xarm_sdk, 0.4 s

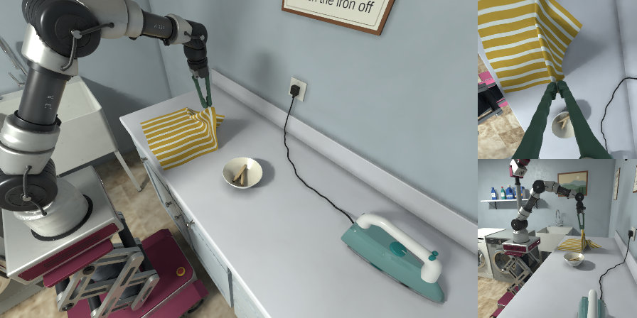R 632 62 225, 11 3 -99, 99 -13 11, 1. Camera 237 -630 707, 44 54 -71, 78 -63 0
arm.set_servo_cartesian([632.2, 62.4, 224.9, 173.9, -2.7, 82.7])
arm.set_gripper_position(13)

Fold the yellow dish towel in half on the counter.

arm.set_servo_cartesian([584.3, 67.0, 226.4, 176.2, -0.5, 99.6])
arm.set_gripper_position(0)
